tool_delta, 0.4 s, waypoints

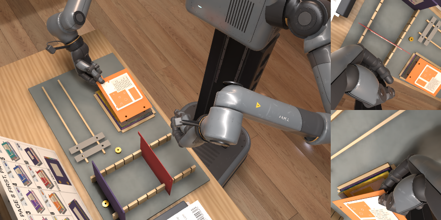R -155 1007 783, 79 24 -57, -19 97 16, 0, tips 16 41 123, 24 53 124, 6 52 123, -14 43 56. L 86 834 537, -30 36 88, 5 -92 39, 5, tips 17 -36 124, 24 -58 124, 6 -58 124, -14 -58 121. Camera 1091, 5 83 56, 100 -6 0

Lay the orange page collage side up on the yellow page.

R499502501499500500500t505530485i499484492m500487493r500500500 L500500500t501499500i500501500m500500500r500500500
